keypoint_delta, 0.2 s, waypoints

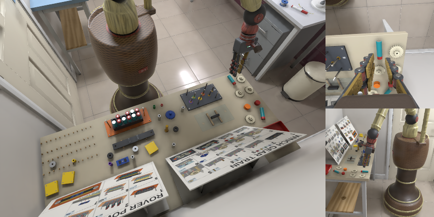R 403 689 604, 9 97 -22, 93 0 37, 28. Base. Camera 774, 2 88 48, 100 -2 0

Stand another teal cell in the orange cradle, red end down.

R502558499 B501501500
